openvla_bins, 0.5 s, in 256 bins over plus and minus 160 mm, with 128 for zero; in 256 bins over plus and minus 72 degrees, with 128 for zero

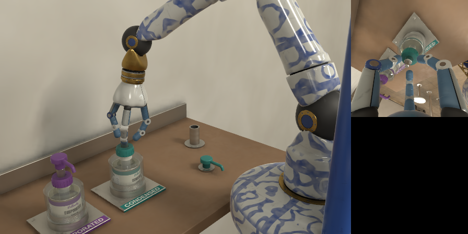R -130 50 1064, -14 94 30, 84 28 -47, 38, tips 0 -27 147, 23 14 147, -23 13 147. Base. Camera 615, -3 -92 -38

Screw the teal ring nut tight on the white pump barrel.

125 131 129 135 115 110 106 128 122 128 134 131 128 122 131 128 128 128 128
